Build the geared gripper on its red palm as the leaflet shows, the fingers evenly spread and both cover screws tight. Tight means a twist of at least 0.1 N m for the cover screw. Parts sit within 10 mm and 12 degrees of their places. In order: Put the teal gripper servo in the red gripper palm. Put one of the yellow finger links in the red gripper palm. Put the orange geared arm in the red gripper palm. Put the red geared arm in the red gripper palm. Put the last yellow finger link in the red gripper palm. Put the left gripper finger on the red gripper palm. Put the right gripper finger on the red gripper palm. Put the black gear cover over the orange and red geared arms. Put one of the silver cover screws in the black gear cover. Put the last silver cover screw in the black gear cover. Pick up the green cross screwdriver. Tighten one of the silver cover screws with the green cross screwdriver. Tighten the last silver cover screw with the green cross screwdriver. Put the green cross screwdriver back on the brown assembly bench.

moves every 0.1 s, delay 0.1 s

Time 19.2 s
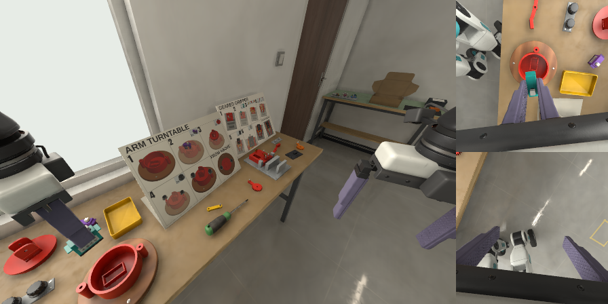C534 R574575293500600500590500456128e631535251 L429575290500600500415500553019e366527253 E500534

R500479500e500479500 L500479500e500479500
R500481500e500480499 L500481500e500480500
R500481500e500481500 L500481500e500481500
R500481500e500481500 L500481500e500481500
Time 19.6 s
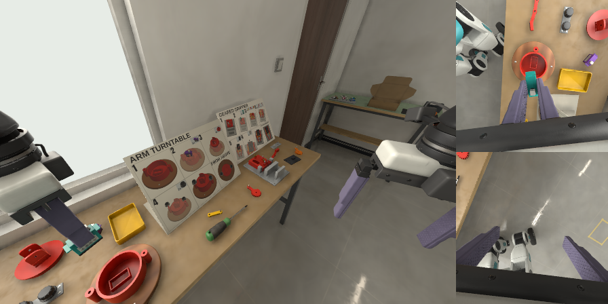C534 R574574293500600500590500456128e631535251 L429574290500600500415500553019e367527253 E500534

R500482500e500481500 L500481500e500481500
R500483500e500481499 L500482500e500481500
R500487500e501483498 L500487500e499482499
R500494500e501490498 L500494500
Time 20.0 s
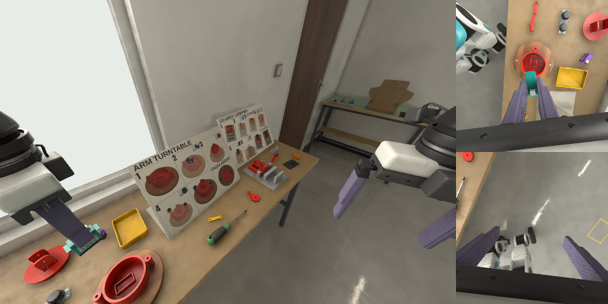C534 R574575293500600500590500456128e631534251 L429574290500600500415500553019e367526253 E500534

R500499500
hold
hold
hold
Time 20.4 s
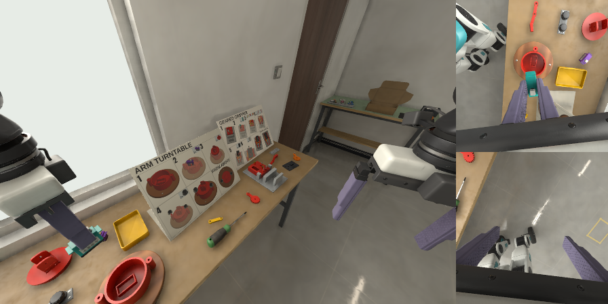C534 R574576293500600500590500456128e631534251 L429576290500600500415500553019e366526253 E500534

hold
B500500495
B500500485
B500500473
L501499500 B500500463
